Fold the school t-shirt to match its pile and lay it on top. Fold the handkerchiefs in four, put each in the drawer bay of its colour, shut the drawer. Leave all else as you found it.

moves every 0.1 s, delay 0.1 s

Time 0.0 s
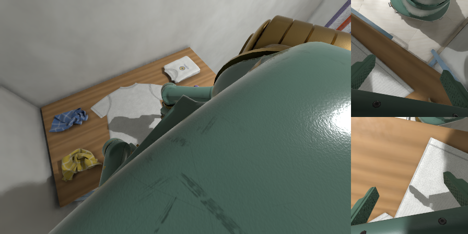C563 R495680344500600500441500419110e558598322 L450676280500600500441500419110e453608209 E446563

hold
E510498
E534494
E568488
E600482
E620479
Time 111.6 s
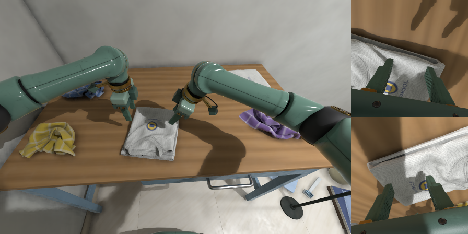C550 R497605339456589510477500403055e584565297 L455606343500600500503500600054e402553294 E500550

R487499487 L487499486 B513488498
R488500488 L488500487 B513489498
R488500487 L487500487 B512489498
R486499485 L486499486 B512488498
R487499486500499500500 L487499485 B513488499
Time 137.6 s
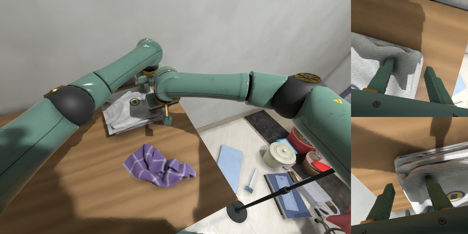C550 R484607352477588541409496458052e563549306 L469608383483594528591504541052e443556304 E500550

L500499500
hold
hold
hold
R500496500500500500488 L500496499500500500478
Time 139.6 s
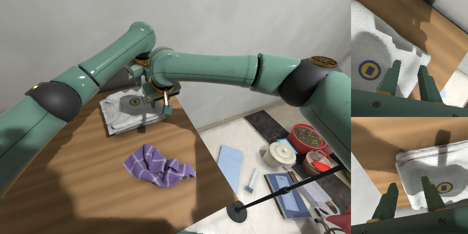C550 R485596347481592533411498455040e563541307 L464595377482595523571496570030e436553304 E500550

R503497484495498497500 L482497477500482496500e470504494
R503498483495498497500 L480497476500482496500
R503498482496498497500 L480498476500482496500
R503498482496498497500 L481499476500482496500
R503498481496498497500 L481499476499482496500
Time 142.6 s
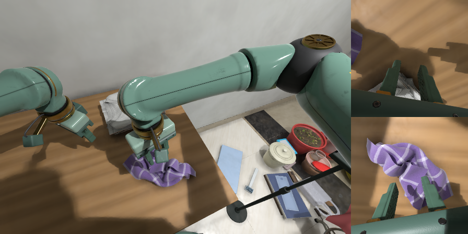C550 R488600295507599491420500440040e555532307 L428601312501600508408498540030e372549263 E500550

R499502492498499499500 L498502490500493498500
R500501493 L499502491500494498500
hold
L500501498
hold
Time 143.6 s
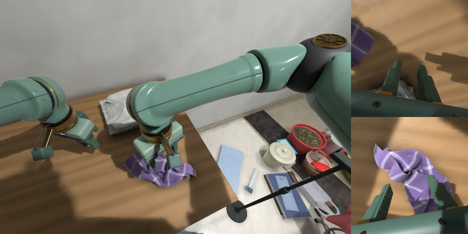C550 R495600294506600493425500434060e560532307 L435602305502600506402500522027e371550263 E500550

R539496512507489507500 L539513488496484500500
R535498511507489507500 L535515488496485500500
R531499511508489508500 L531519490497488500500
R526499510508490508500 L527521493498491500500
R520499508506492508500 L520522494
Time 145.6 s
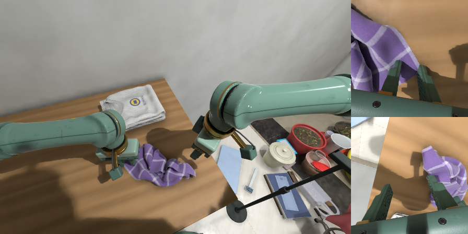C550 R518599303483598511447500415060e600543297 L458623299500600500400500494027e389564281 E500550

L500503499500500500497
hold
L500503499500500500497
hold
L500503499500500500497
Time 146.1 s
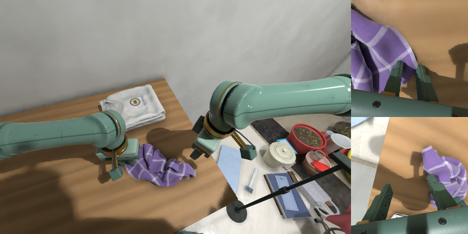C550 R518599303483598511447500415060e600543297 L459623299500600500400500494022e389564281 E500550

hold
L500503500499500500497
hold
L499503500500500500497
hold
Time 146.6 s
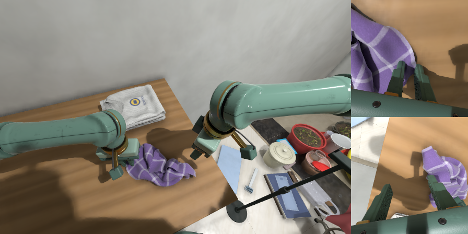C550 R518599303483598511447500415060e600543297 L459623299500600500400500494015e389564281 E500550

L500503499500499500497
hold
L500503499500500500497
hold
L500503499500500500497
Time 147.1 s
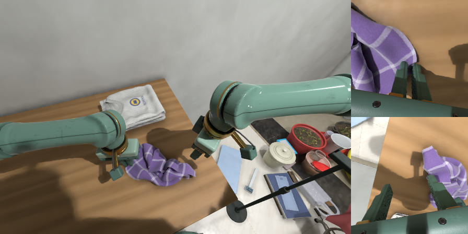C550 R518599303483598511447500415060e600543297 L459623299500600500400500494009e389564281 E500550

hold
L499503499499500500497
hold
L499503500500500500500
hold
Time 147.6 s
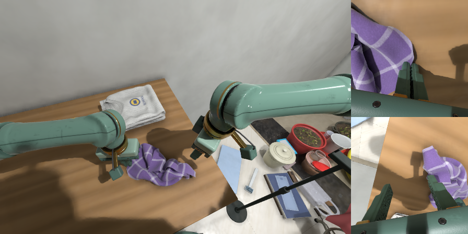C550 R518599303483598511447500415060e600543297 L459623299500600500400500494002e389564281 E500550

hold
L500498500500502500500
L500492500501504499500
L501484500502505499500
L501479499503506499500
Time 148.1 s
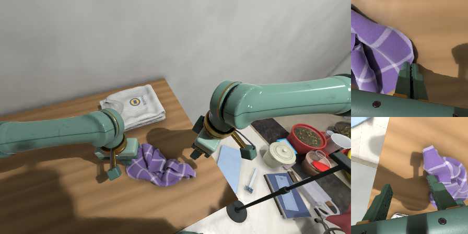C550 R518599303483598511447500415060e600543296 L459621299501600501400501497002e389564280 E500550

L501475501503507499500
L501472501503508498500
L500468501503509498500e495486501
L500466500504509498500
L501464500504509498500
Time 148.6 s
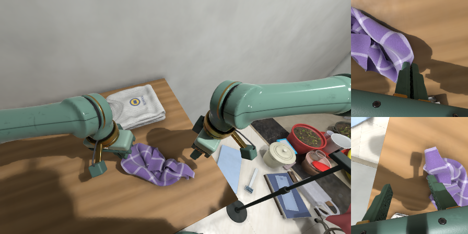C550 R518599303483598511447500415060e600542296 L459606300505600507401504512002e386556281 E500550

L502463500504511498500
L502463501505513497500
L502462503506514497500
L503461505506515497500
L504460506506515497500
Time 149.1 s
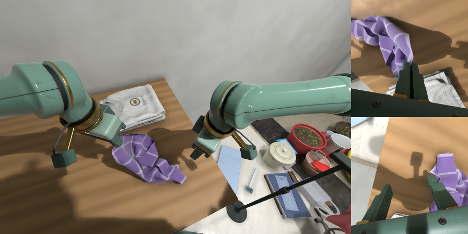C550 R518599303483598511447500415060e600542296 L460586301512598515406506534002e384546281 E500550

L504460508506515496500e498488499
L504459509506516496500e499489500
L504458510507516496500e500487500
L504457510507515497500e502487502
L505456511507515497500
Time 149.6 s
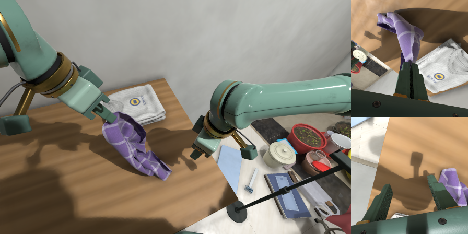C550 R518599303483598511447500415060e600542296 L462564305524595521421507560002e383538281 E500550

L506456512506515497500
L506457513506514496500
L506458513506514496500
L506462512505512497500
L506467510505511498500
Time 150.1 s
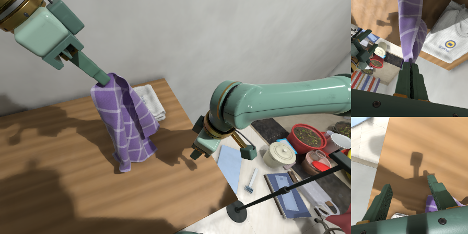C550 R518599303483598511447500415060e600543297 L465541312535591523440503580002e386531284 E500550

L504473508504509498500
L503479506503506498500
L502488503502503499500
hold
hold
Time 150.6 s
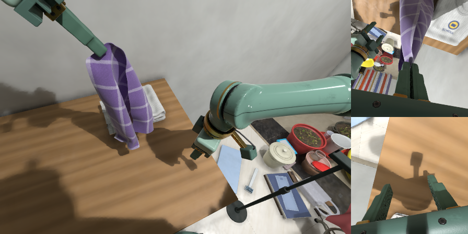C550 R518599303483598511447500415060e600543296 L467531316540588523450500587002e389526286 E500550

hold
hold
L500499499
hold
hold
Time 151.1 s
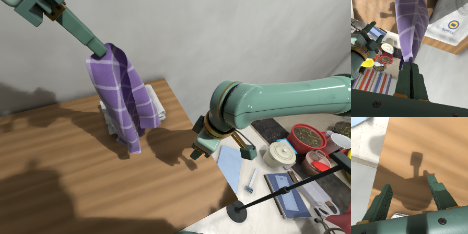C550 R518599303483598511447500415060e600543296 L467531316540588523450500586002e389526286 E500550

hold
hold
hold
hold
hold
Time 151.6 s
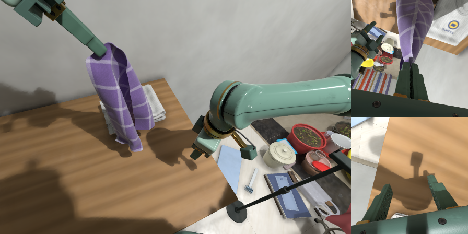C550 R518599303483598511447500415060e600543296 L467531316540588523450500586002e389525286 E500550

hold
hold
hold
hold
hold
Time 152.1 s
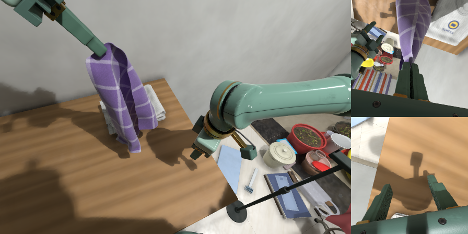C550 R518599303483598511447500415060e600543296 L467531316540588523450500586002e389526286 E500550

hold
hold
hold
hold
hold
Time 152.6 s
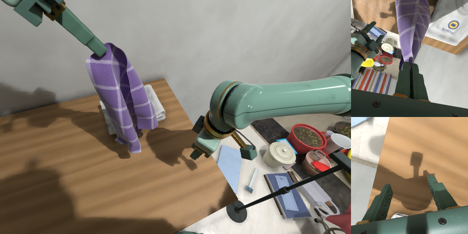C550 R518599303483598511447500415060e600543296 L467531316540588523450500586002e389526286 E500550

hold
hold
hold
hold
hold
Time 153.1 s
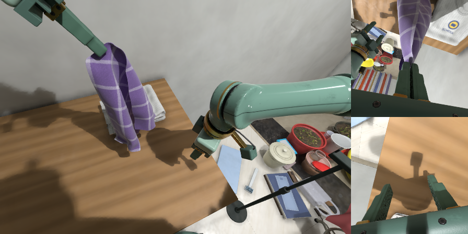C550 R518599303483598511447500415060e600543296 L467531316540588523450500586002e389526286 E500550

hold
hold
B497505502
B493512504
B489520507
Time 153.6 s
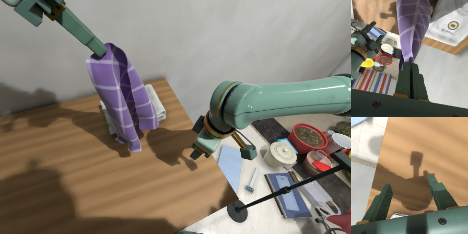C550 R518599303483598510447500415060e600542296 L467531315540589523450500586002e389525286 E500550

B485527510
B482533512
B479538513
B476542515
B475544516
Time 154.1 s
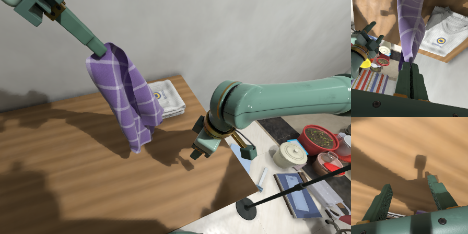C550 R518599303483598511447500415060e603543297 L467531316540589523450500586002e392525288 E500550

B475544516
B476543515
B478540514
B480535513
B483529510
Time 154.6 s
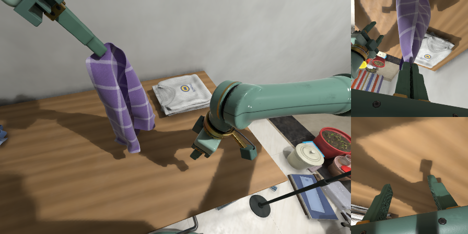C550 R519599303483598511447500415060e603543297 L467531316541588523450500586002e392526288 E500550

B487523508
B492515505
B496507503
B493504506
B482505515
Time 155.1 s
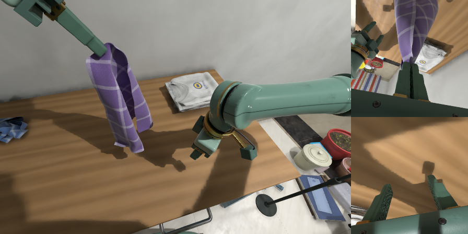C550 R519599303483598511447500415060e600543296 L467531316541588523450500586002e390526286 E500550

B468509527
B455512537
B446514544
B443514548
B442514548
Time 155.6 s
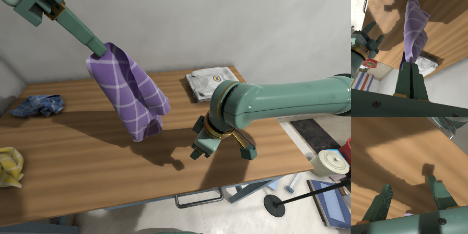C550 R518599303483598511447500415060e603543298 L467531316540588523450500586002e392525291 E500550

B446514545
B453513539
B465510529
B478506518
hold
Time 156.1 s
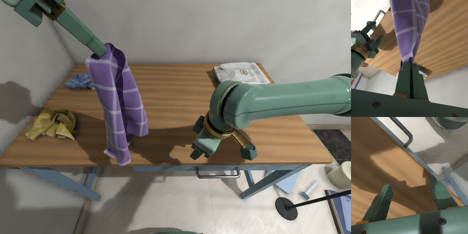C550 R519599303483598511447500415060e601543298 L467530316541588524450500586002e391526289 E500550

hold
hold
hold
hold
hold
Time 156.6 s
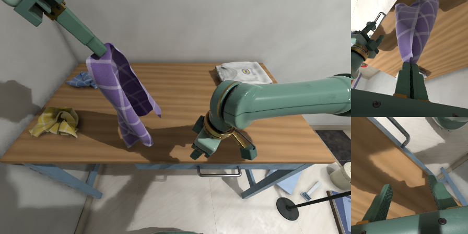C550 R518599303483598511447500415060e600543297 L467530316540588523450500586002e389526286 E500550

hold
hold
hold
hold
hold
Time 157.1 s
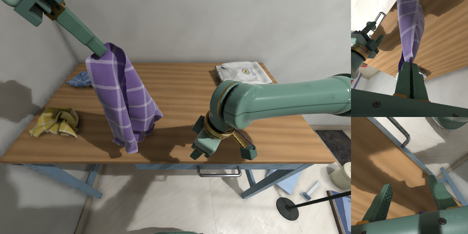C550 R518599303483598511447500415060e600543297 L467531316540588523450500586002e389526286 E500550

hold
hold
hold
hold
hold
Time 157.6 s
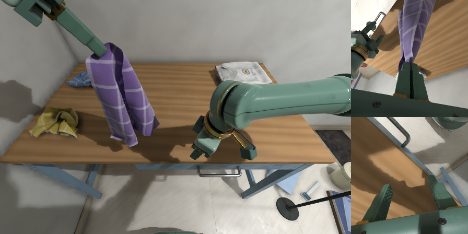C550 R518599303483598511447500415060e600543296 L467531316540588523450500586002e389526286 E500550

hold
hold
hold
hold
hold
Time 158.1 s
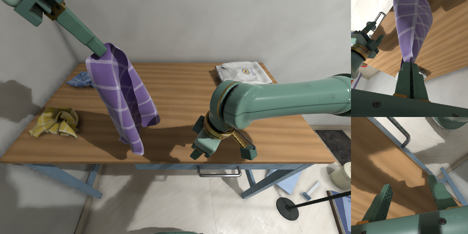C550 R518599303483598511447500415060e600543296 L467531316540588523450500586002e389526286 E500550

hold
hold
hold
hold
hold
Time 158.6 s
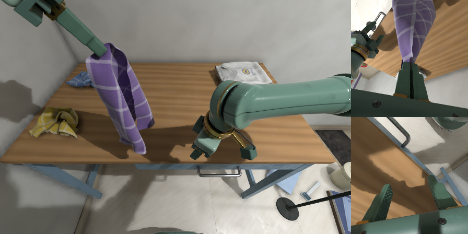C550 R518599303483598511447500415060e600543296 L467531316540588523450500586002e389526286 E500550

hold
hold
hold
hold
hold
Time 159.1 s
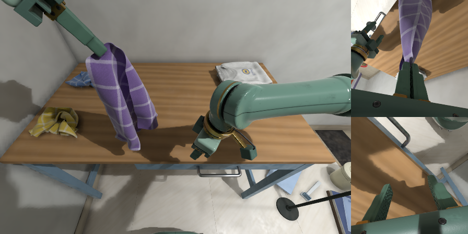C550 R518599303483598511447500415060e600543296 L467531316540588523450500586002e389526286 E500550

hold
hold
hold
hold
hold
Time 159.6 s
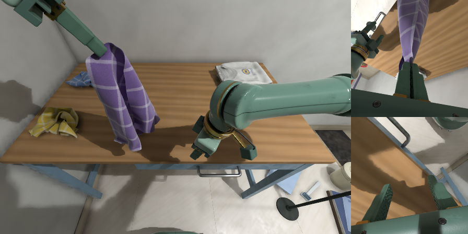C550 R518599303483598511447500415060e600543296 L467531316540588523450500586002e389526286 E500550

hold
hold
hold
hold
hold
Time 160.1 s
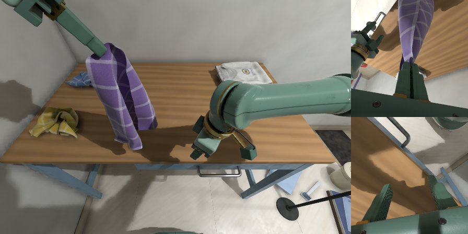C550 R518599303483598511447500415060e600543296 L467531316540588523450500586002e389526286 E500550

hold
hold
hold
hold
hold
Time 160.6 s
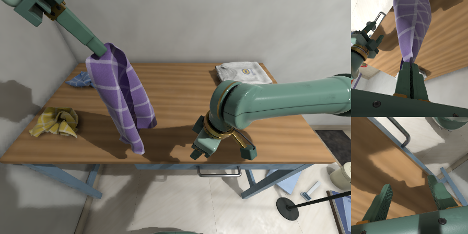C550 R518599303483598511447500415060e600543296 L467531316540588523450500586002e389526286 E500550

hold
hold
hold
hold
hold
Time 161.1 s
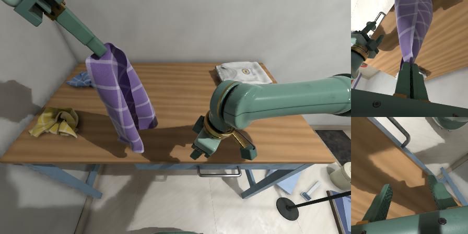C550 R518599303483598511447500415060e600543296 L467531316540588523450500586002e389526286 E500550

hold
hold
hold
hold
hold
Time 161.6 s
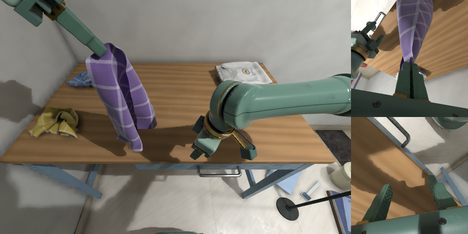C550 R518599303483598511447500415060e600543296 L467531316540588523450500586002e389526286 E500550

hold
hold
hold
hold
hold
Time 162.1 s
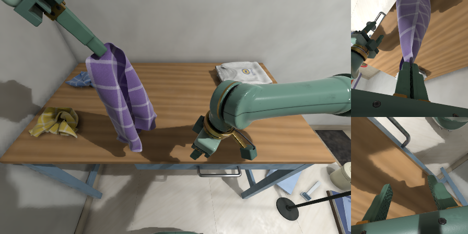C550 R518599303483598511447500415060e600543296 L467531316540588523450500586002e389526286 E500550

hold
hold
hold
hold
hold
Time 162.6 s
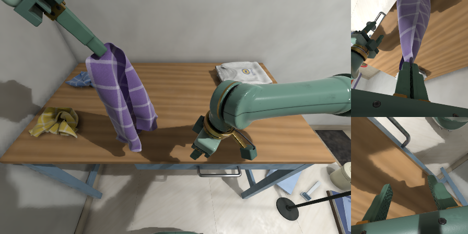C550 R518599303483598511447500415060e600543296 L467531316540588523450500586002e389526286 E500550

hold
hold
hold
hold
hold
